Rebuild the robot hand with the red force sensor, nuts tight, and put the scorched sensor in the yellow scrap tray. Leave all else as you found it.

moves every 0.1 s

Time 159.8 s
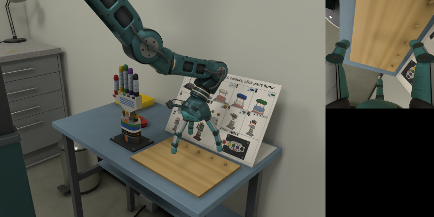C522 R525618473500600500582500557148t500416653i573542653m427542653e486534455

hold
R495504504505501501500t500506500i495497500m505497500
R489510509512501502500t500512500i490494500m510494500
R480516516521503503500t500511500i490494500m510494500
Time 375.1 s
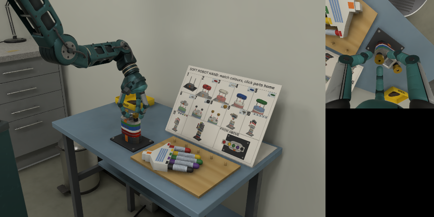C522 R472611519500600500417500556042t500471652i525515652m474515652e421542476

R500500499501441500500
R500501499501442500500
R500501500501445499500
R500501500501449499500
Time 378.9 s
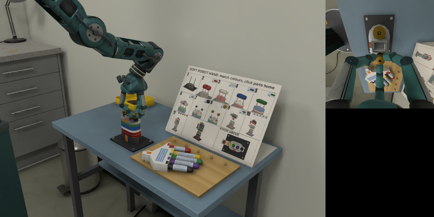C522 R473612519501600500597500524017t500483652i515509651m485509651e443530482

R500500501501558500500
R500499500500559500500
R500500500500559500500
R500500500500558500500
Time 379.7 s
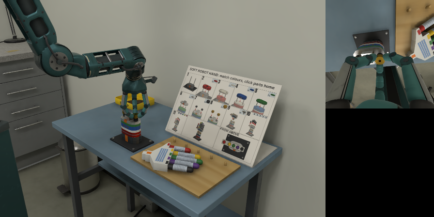C522 R472612519500600499503500400017t500483652i515509651m485509651e421545462

R500500500500552500500i477485484m521486486
R500499500500544499500t500513494i484490491m514491492
R500499500500526499500t500503498i496498498m504498498
Rt500499500i501500500m499500500
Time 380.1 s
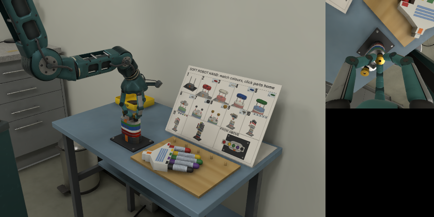C522 R472612519500600500448500414018t500483652i515509652m485509651e415547459

Rt500499500i501501500
Rt500499500i501501500m499501500
Rt500498500i502501500m499501500
Rt500492500i506503500m494503500
Rt500491500i507504500m491505500
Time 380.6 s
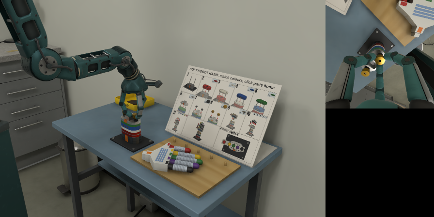C522 R473611519500600500446500416026t500478652i519511652m481511652e415547459

Rm493504500
Ri504502500
R499500500500494500500
R499499500500476500500t500499500m500500501
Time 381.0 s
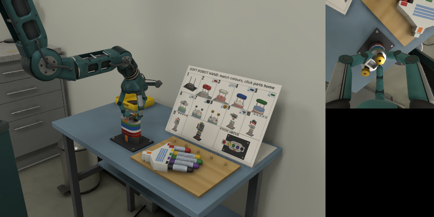C522 R472611519500600500448500414041t500471652i525514652m475515652e415547459

R500499500500458500500
R501499500500448500500
R501499500500443500500
R501500500500441501500
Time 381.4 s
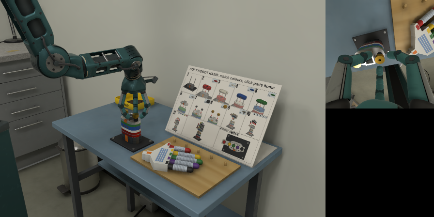C522 R472611519501600499514499401041t500471652i525514652m475515653e422545462

R501500501500441501500
R501500501500441501500
R500499500500442501500
R500499500500442501500
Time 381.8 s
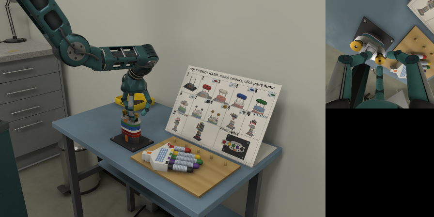C522 R472611519500600500577500436041t500471652i525514652m475515653e435538471

R500500500499442500500
R500500500499441500500
R500499500499441500500
R500499501499441500500
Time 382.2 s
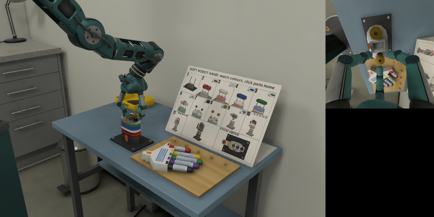C522 R473611519500600500597500524041t500471652i525514652m475515653e443529483

R499500501499442500500
R499500500499442500500
R500499500500441500500
R499500500500441500500
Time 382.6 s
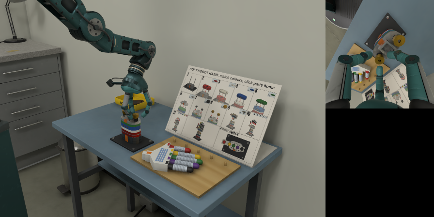C522 R473611519500600500556500583041t500471652i525514652m475515653e440527489

R499500500500442499500
R499500500500442499500
R500500500500441499500
R500501500500441499500
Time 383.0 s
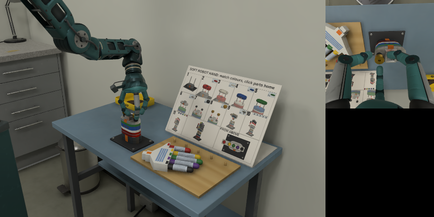C522 R472611519499600500466499594041t500471652i525514652m475515653e429535484

R500501500500441499500
R499500500500441499500
R499500500501442499500
R499500499501442500500
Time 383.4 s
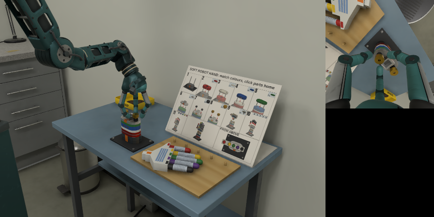C522 R472611519499600499407500537041t500471652i525514652m475515653e419543472

R500500499501442500500
R501501500501445500500
R501501500501449500500
R500501501502461500500t500505501i496498501m505497500
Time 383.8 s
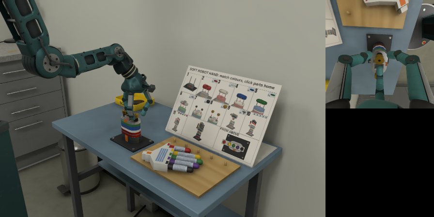C522 R472611519499600499405499469041t500471652i525514652m475515653e414547462

R500500501502480499500t500510501i491495501m510494500
R500500500t500512500i490494500m510494500
Rt500506498i492496497m508495497
Rt500503499i498499499m502499499
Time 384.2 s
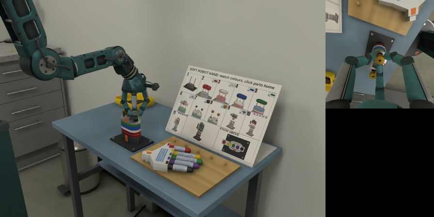C522 R472611519500600500416500445022t500481653i517510653m484509653e414547460

Rt500506498i492496497m507496497
Rt500515494i483490491m516491492
Rt500521489i474485484m525486484
Rt500516492i480489489m519489489
Rt500514493i483490490m517490490
hold
Rt500513494i484490491m516490491
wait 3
R499499500i484491491m516491491
R499498500
Rt500512494m515491491
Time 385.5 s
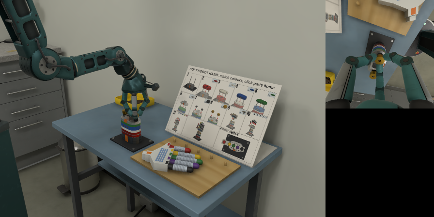C522 R473611519500600500416500445018t500482652i516509652m485509652e413547460

Rt500514493i483490490m517490490
Rt500516492i481489489m519489489
R499499500500503500500t500518491i479487487m521488487
R499499500500520500500
R499499500500539501500t500517492i480488488m520488488
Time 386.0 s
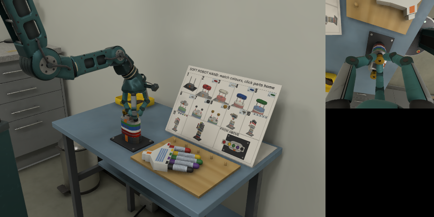C522 R472611519500600500411500454018t500483652i515509652m485508652e414547461

R499499500500551500500t500516492i481489489m519489489
R499499500499556500500i480488488m519488488
R499499500499559500500i481488488
R499499501500560500500
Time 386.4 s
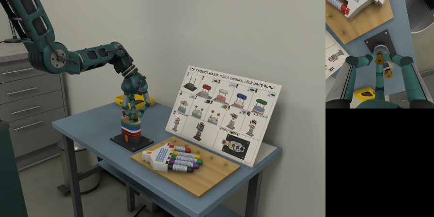C522 R472611519499600501404499528018t500482652i515509652m485508652e418544470

R499499501499559500500
R499499501499559500500
R499499501499560500500
R499499500500559501500
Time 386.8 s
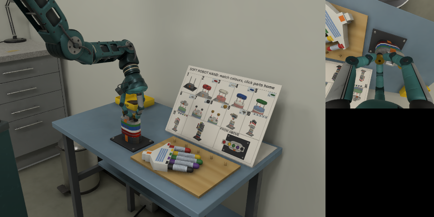C522 R472611519501600501458500591018t500482652i515509652m485508652e427537483

R500499500500559501500
R500499500500559501500
R499498500500559501500
R499498500500559501500
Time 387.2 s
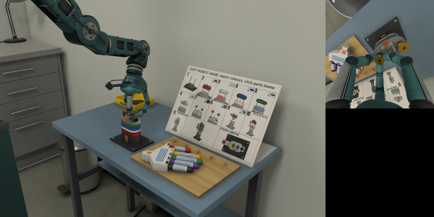C522 R472611519501600500539499592018t500483652i515509652m485509652e438528489

R500499500500559501500
R500499500500558501500
R499499500501559501500
R499499500501559500500
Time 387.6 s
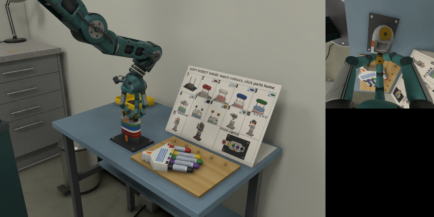C522 R473611519501600500595500532018t500483652i515509652m485509652e443528484

R500499500501558500500
R500499500500558500500
R500499500501559500500
R499499500501559500500
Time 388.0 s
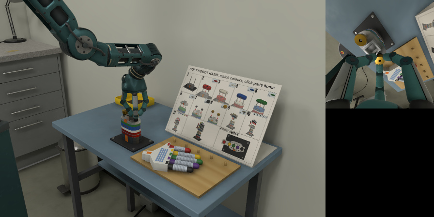C522 R473611519500600499587499451018t500483652i515509652m485509652e436537473

R499499500501559500500
R499499500500558500500
R499499500500558500500
R499499500500558499500
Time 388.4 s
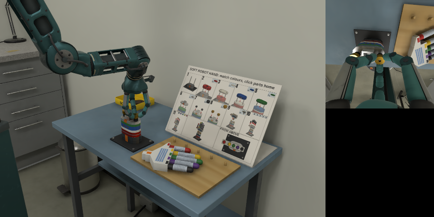C522 R473611519499600499522500403018t500483652i515509652m485509652e424544463

R499499500500556499500i481488489m519488488
R499499500500552499500m519488488
R499499500500542499500t500510496i488493494m512492494
R499499500500524499500t500502499i498499499m502499499
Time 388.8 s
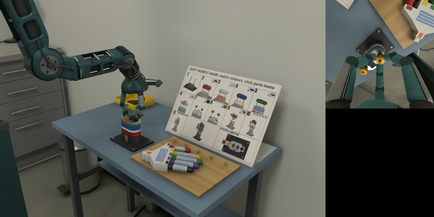C522 R473611519499600500452500412018t500483652i516509652m485509652e415547459

Rt500499500i501500500m499500500
Rt500499500m499501500
Rt500498499i501500499m498501499
Rt500498499i501501499
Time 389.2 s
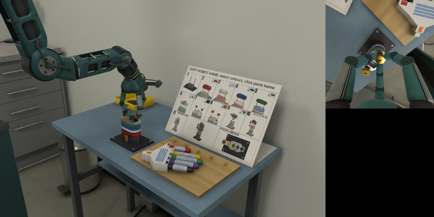C522 R472611519500600501446500416022t500481653i518510653m484509653e415547459

Rt500493500i506503499m493504500
Rt500491501i509505500m492505501
Ri506504500
hold
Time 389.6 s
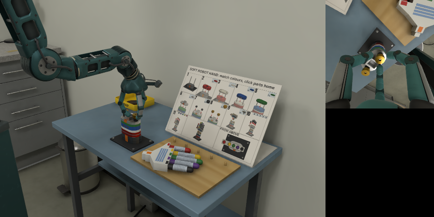C522 R472611519500600500446500416039t500472653i525514652m476514653e415547459

hold
hold
R500500500500492500500
R500499500500474500500
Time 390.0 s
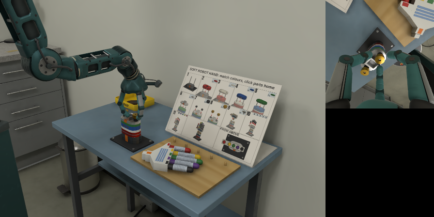C522 R472611519500600500453500412041t500471653i526515652m475514653e415547459

R500498500500457500500
R501498500500447500500
R501499500500443500500
R501500501500441500500
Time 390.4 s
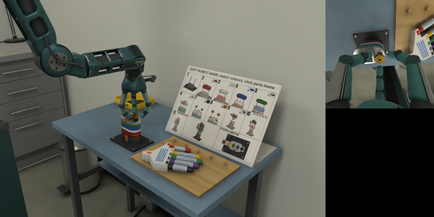C522 R472611519501600500526499403041t500471653i526515652m475514653e422545462

R501500501500441501500
R500500500500441501500
R500500500500442501500
R500500500499442500500
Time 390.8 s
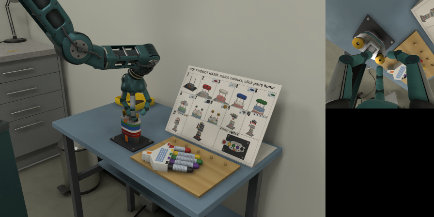C522 R472611519501600500584500446041t500471653i526515652m475514653e435538471

R500499500499442500500
R500499500499441500500
R500499501499441501500
R500500501499441500500
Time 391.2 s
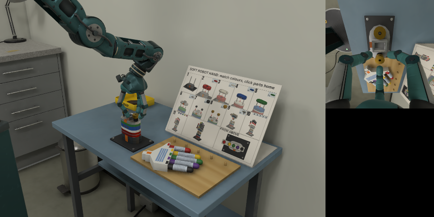C522 R472611519500600501596500526041t500471653i526515652m475514653e443529483

R499500500499442500500
R499500500499442500500
R500499500500442500500
R500499501500441499500
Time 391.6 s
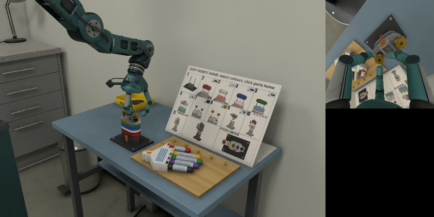C522 R473611519499600501536500593041t500471653i526515652m475514653e440527489

R499500500500441499500
R499500500500441499500
R499501500500441499500
R499501500500442499500
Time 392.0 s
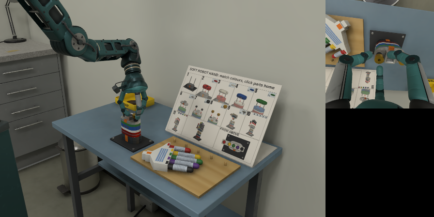C522 R472611519499600501463499593041t500471653i526515652m475514653e428536484

R500500500500442499500
R500500500500441499500
R500500499500441499500
R499500499501442500500
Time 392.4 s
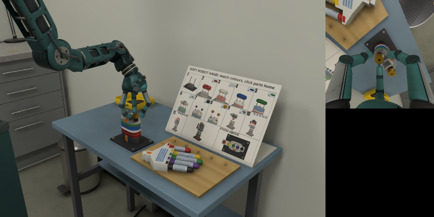C522 R472611519500600499403500525041t500471653i526515652m475514653e419543472

R499500500501442500500
R500501500501445500500
R500502500501449500500t500502500m501499500
R501502500502463500500t500507500i495497501m506497500
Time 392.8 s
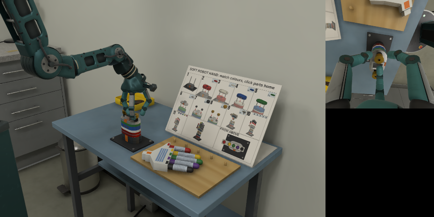C522 R472611519499600499412499452040t500472653i526515652m475514653e414547462

R501501500502482499500t500512500i490494501m510494500
R500500500t500506500i490494500m505497500
R500500500500500500500t500506499i494497499m505497499
Ri497498498m504498498
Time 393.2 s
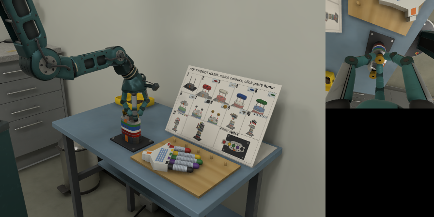C522 R472611519500600500417500445022t500481653i517510653m483510653e413547460

Rt500510496i489494494m512493494
Rt500513494i485491492m515491492
Rt500514493i483490490m516491491
Rt500514493i483490490m517490490
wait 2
R499499499500520500500
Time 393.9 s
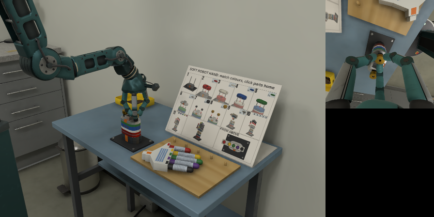C522 R472611519500600500415500447018t500483652i515509652m485508651e414547460

R499499499500539500500
R499499500500551500500t500515492i482489489m518490489
R499499500500555500500t500517491i479488487m520489488
R499499500499558500500t500519490i477486485m522488486
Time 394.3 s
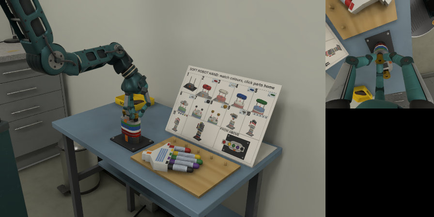C522 R473611519500600501400500506018t500483652i515509652m486508651e416545467

R499499500499559500500t500520489i476486484m523487485
R499499500499560500500
R498499500500560500500
R498499500500559501500
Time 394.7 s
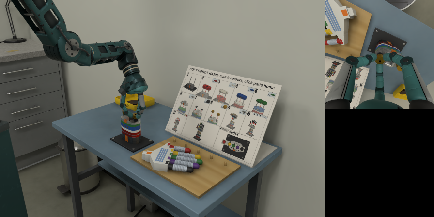C522 R473612519501600501447500585017t500483652i515509651m486508651e424539480

R498499500500559501500
R498499500499559501500
R498499501500559501500
R499499501500558501500
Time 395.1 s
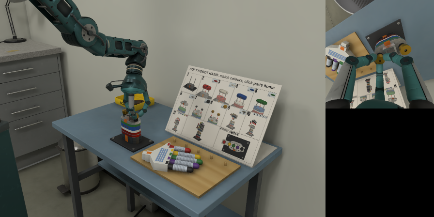C522 R473612519501600500518500598017t500483652i515509651m486508651e436530489

R499499501500558501500
R499499501501559501500
R499499501501559501500m524488484
R499499501501558501500
